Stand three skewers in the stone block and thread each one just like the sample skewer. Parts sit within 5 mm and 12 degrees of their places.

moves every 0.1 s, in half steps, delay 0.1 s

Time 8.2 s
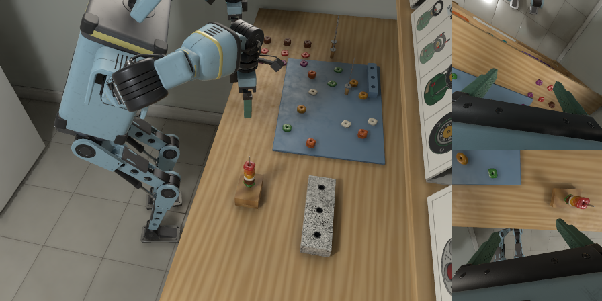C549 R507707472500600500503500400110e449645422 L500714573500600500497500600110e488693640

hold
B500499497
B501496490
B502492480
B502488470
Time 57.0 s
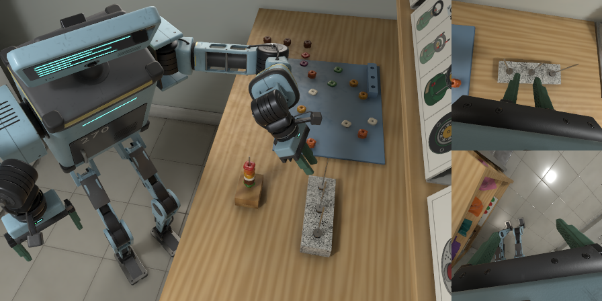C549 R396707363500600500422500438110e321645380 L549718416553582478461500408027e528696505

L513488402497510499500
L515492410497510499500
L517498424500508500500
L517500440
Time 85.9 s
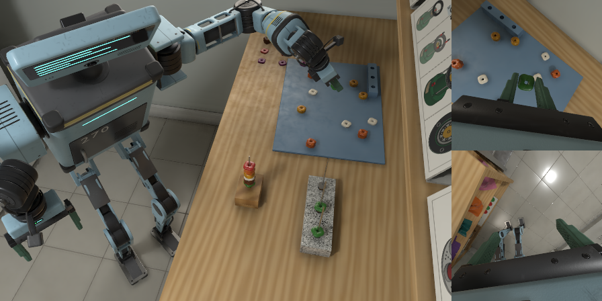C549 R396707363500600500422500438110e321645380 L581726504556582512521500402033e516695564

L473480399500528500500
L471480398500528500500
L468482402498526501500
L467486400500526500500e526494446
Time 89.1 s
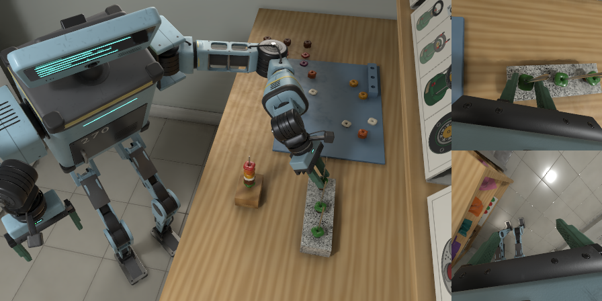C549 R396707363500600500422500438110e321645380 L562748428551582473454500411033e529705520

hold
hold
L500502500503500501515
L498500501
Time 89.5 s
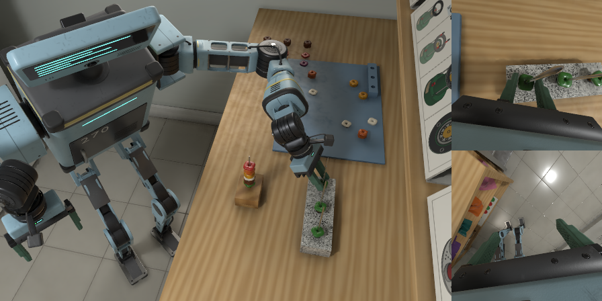C549 R396707363500600500422500438110e321645380 L562749428551582473454500411033e529706520

L489494510500500500500
L480486523
L474482547
L472480568500498500500
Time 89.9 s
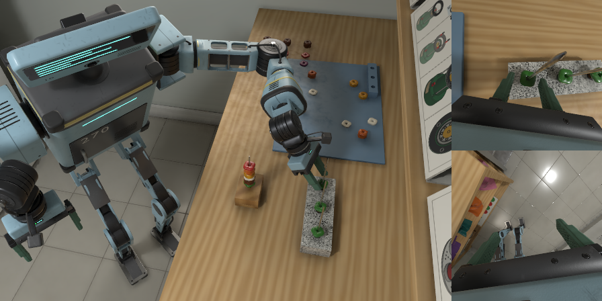C549 R396707363500600500422500438110e321645380 L559748432551582473454500411048e528705525

L476480589
L483480603501496502500
L492484607501494502500
L498488606
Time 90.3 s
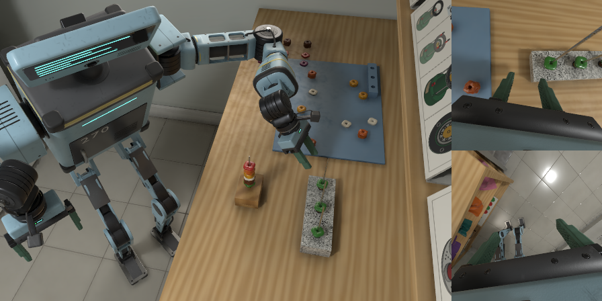C549 R396707363500600500422500438110e321645380 L555743452551582475456500410048e524701546

L503490608500496500500
L508490613500494500500
L508492613
L506494609501496502500
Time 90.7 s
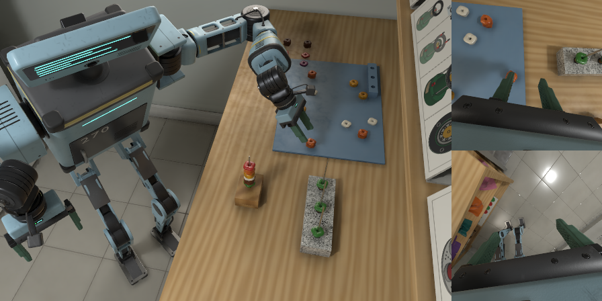C549 R396707363500600500422500438110e321645380 L556741476553582476459500409048e513695568

L509496610501494502500e426480585
L510496607500494500500e424482572
L511498609500496500500e421482565
L510500612500496500500e416484560
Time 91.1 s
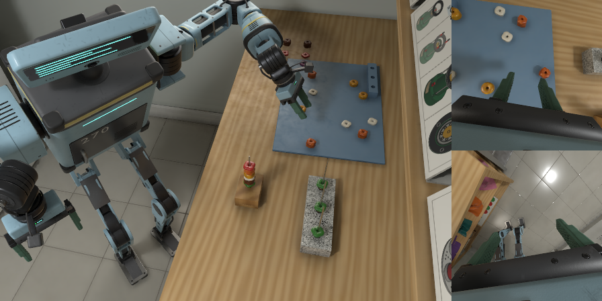C549 R396707363500600500422500438110e321645380 L558740500553582478462500407048e496691585

L511500614500496500500
L512502613500496500500
L515502609500496500500
L517502608502494499500e438494525
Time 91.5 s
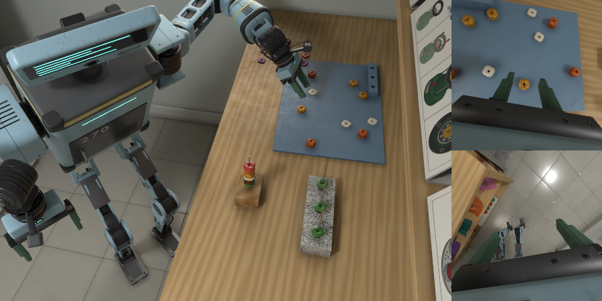C549 R396707363500600500422500438110e321645380 L560740525554582479465500406048e479687595

L518506610e446498518
L519506609500496500500e454500515
L523502612500494500500e463502512
L526500608500494500500e475506508
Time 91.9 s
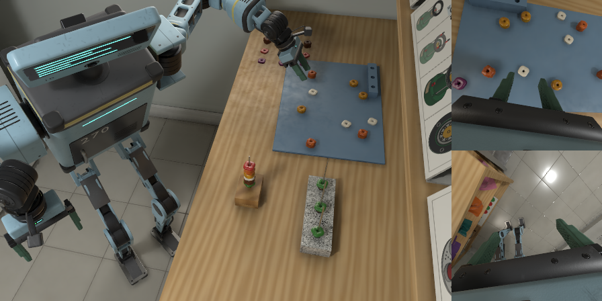C549 R396707363500600500422500438110e321645380 L565741549555582482468500405048e468687598

L523502607501496502500e479508506
L519504607500496500500e487516505
L517506608500496500500e487518505
L516508606502494499500e495520503
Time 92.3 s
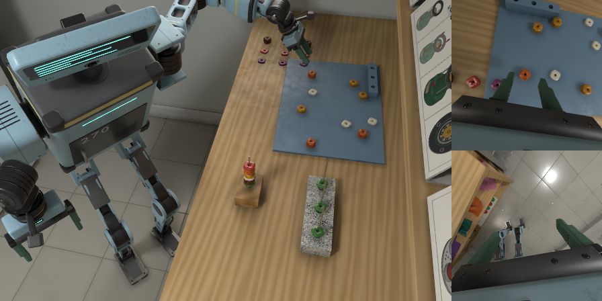C549 R396707363500600500422500438110e321645380 L569742572555582483472499404048e464690600

L516512606
L517514608500496500500
L516516606500494500500
L515518605
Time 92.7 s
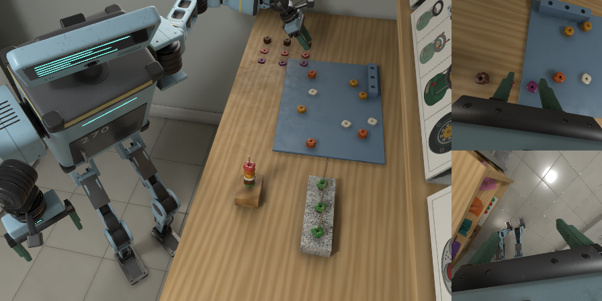C549 R396707363500600500422500438110e321645380 L573744593555582485474499403048e465694600

L511520593502496499500e528530493
L510524578502496499500
L510526551
L508522525
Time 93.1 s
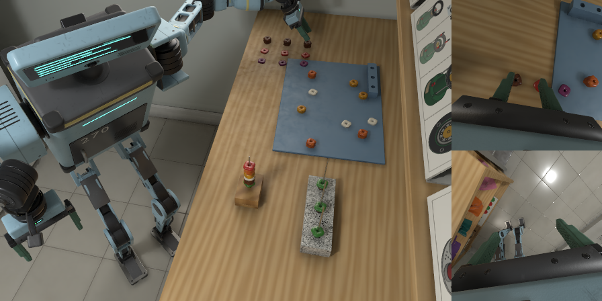C549 R396707363500600500422500438110e321645380 L576749615556582487477500403048e473701597

L506512508
L502504504
hold
hold
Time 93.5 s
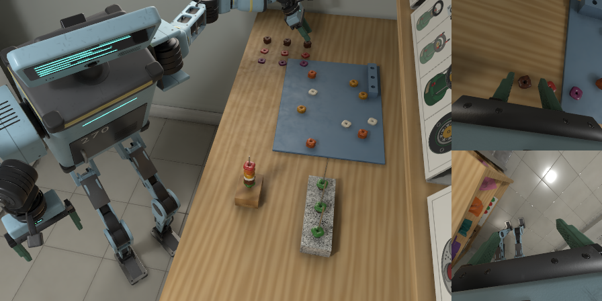C549 R396707363500600500422500438110e321645380 L577752617556582487478500403048e474702597

L504520498
L507540496
L505542497
L502534499
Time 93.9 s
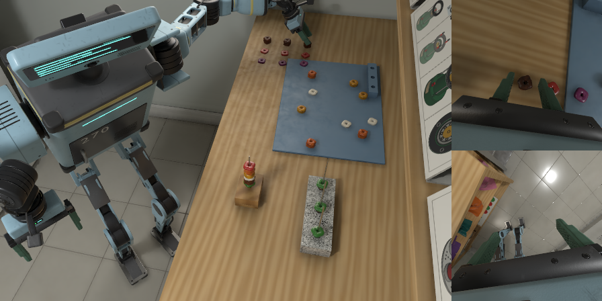C549 R396707363500600500422500438110e321645380 L578757616556582487478500403048e475704596

L500520500
L502508499
L500504500
hold
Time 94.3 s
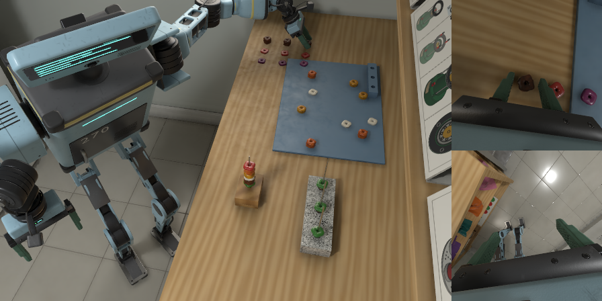C549 R396707363500600500422500438110e321645380 L578761616556582487478500403048e476706596

hold
L500500500500498500474
hold
hold
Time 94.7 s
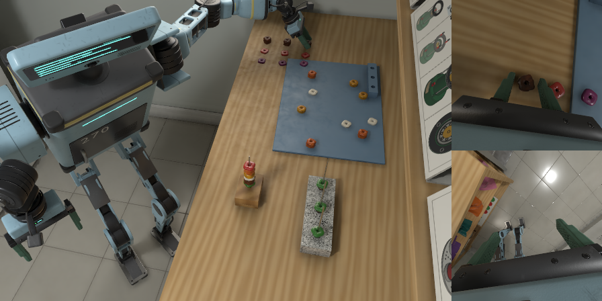C549 R396707363500600500422500438110e321645380 L578761616556582488478500402031e476706596

hold
L500496500
L499482498
L498466492
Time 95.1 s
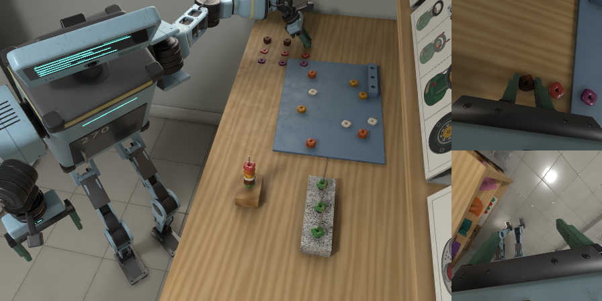C549 R396707363500600500422500438110e321645380 L578759616556582488479500402029e475705596

L498450479500502500504e490480507
L498438461500504500500e487472509
L493432438e474462511
L488434419500504500500e470458511
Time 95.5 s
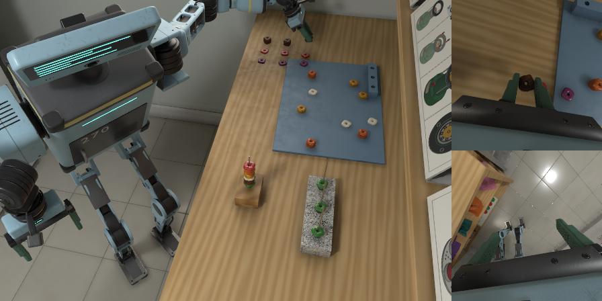C549 R396707363500600500422500438110e321645380 L577747608556582487477501403029e471698598

L488444405e477466507
L490456400498504501500e484470504
L492466396498504501500
L494470395498504501500
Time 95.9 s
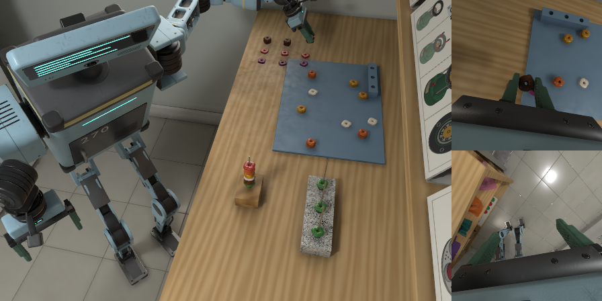C549 R396707363500600500422500438110e321645380 L574736586555582486474500403029e467690599

L490472393500504500500
L486472393500504500500e504476495
L485476395498504501500e511486495
L484480398498504501500e517488494
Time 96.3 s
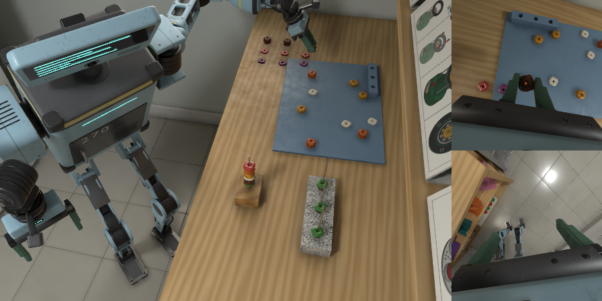C549 R396707363500600500422500438110e321645380 L572731566555582485472501404029e468685598

L484482398500504500500
L486484397500504500500
L487488395498504501500
L489490394498504501500e548498480
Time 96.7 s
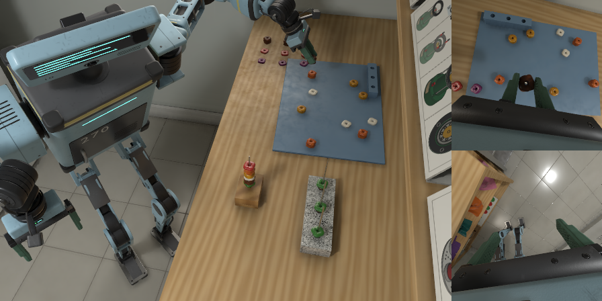C549 R396707363500600500422500438110e321645380 L568727540554582483469500405029e475681595

L485488391500504500500e555506476
L484486389500504500500e559510475
L485484391499504498500e566514466
L486484393500504500500
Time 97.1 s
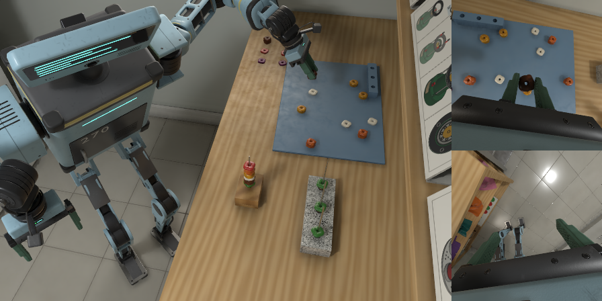C549 R396707363500600500422500438110e321645380 L565724516554582481467500406029e489684589

L489484391500504500500
L491484390500504500500
L492486392500504500500
L490488393500504500500
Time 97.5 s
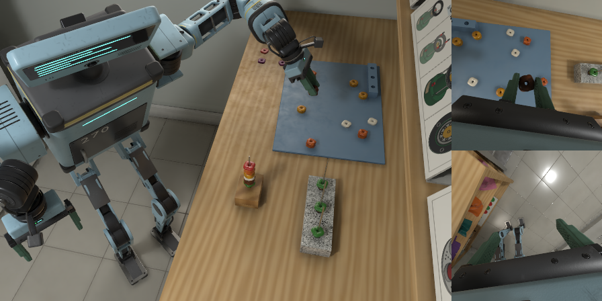C549 R396707363500600500422500438110e321645380 L562720492553582480464500407029e507689575

L490488393
L490488393499504498500
L490488393
L486490393500504500500e549530392
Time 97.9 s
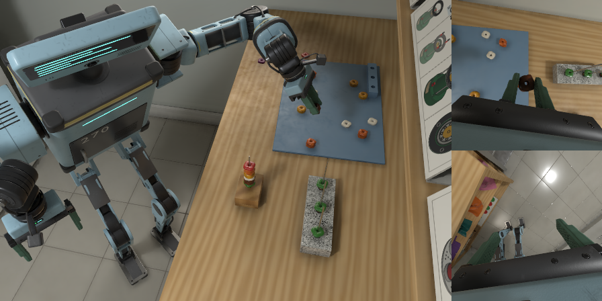C549 R396707363500600500422500438110e321645380 L560718469553582478461500408029e522699553

L486494393e539520391
L489494389500504500500
L489494391
L489494394499504498500
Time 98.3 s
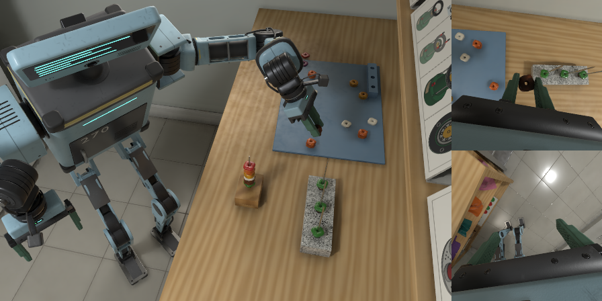C549 R396707363500600500422500438110e321645380 L557716445552583477459500409029e528703528

L487494395499504498500
L486492393499504498500
L487492390499504498500
L489492391
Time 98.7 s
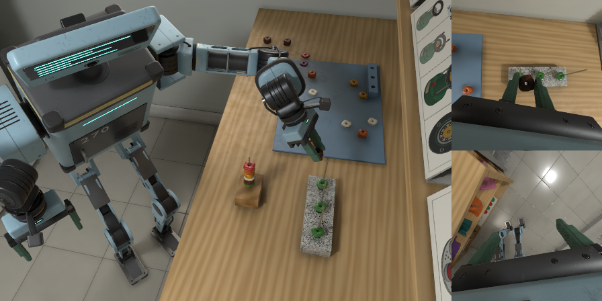C549 R396707363500600500422500438110e321645380 L554715424552582476457500410029e528703510

L493496394500504500500
L495500393
L498502403497504499500
L500504417
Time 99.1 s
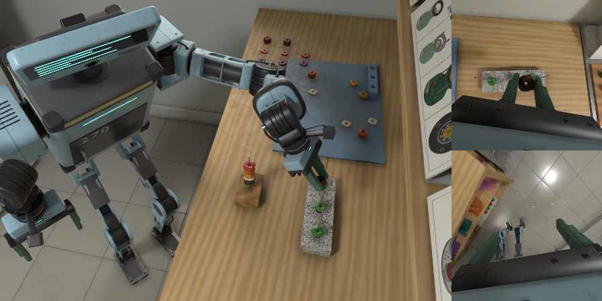C549 R396707363500600500422500438110e321645380 L552715400551583475455501411029e523700488

L508504440
L511500461
L509498482
L503500496500502500500
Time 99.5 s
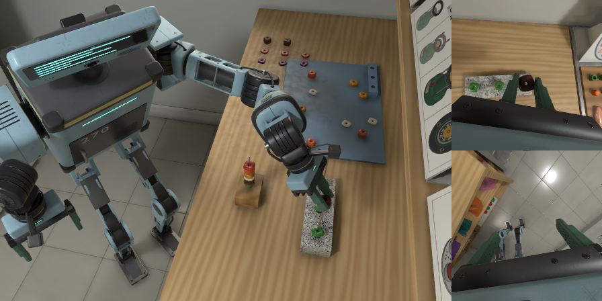C549 R396707363500600500422500438110e321645380 L554715388551582474454500411029e517697475

hold
hold
L502506499
L503510496
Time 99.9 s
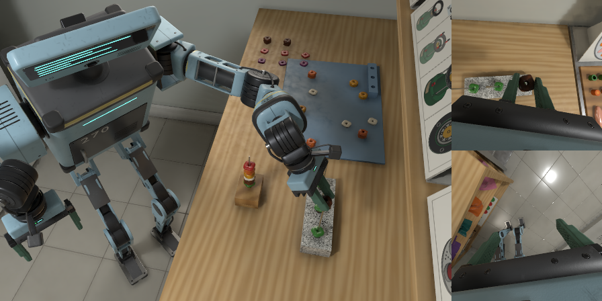C549 R396707363500600500422500438110e321645380 L554715389550582473453500412029e517697475

L501516497
L500522500
L501532502
L501542502
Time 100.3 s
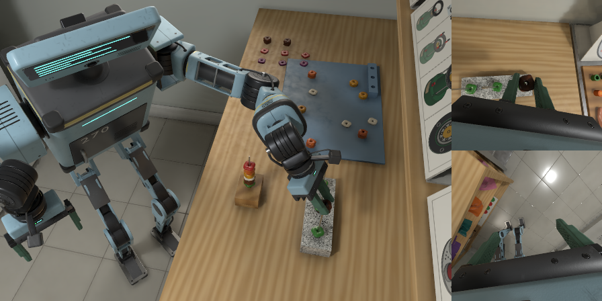C549 R396707363500600500422500438110e321645380 L554720388551582473453500411029e517700476

L499558503
L499568503
L498574501
L497574499
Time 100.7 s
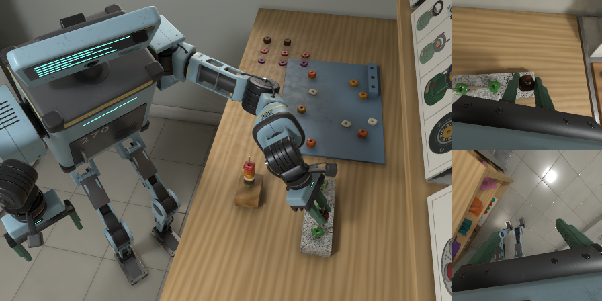C549 R396707363500600500422500438110e321645380 L554735389550582473454500411029e518708478

L497562499
L500548500
L502528499
L500514500
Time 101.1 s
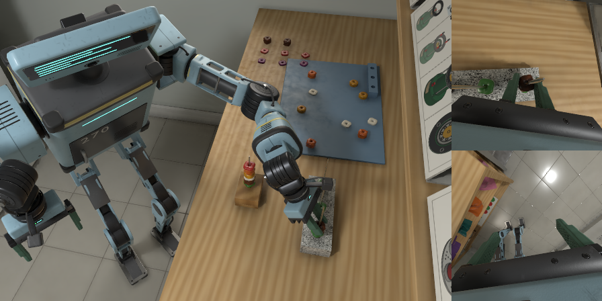C549 R396707363500600500422500438110e321645380 L554745389550582473453500411029e517712479

L499504498
hold
hold
L500502500500500500519
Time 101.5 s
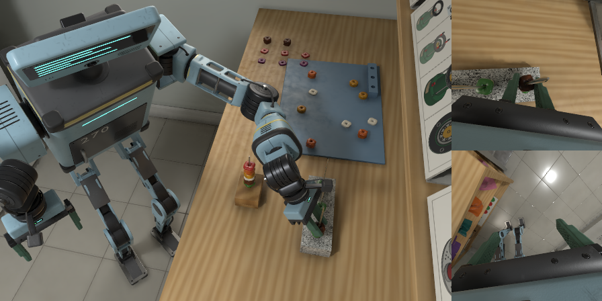C549 R396707363500600500422500438110e321645380 L554746389551582473454500411029e517713479

hold
hold
hold
L495494503
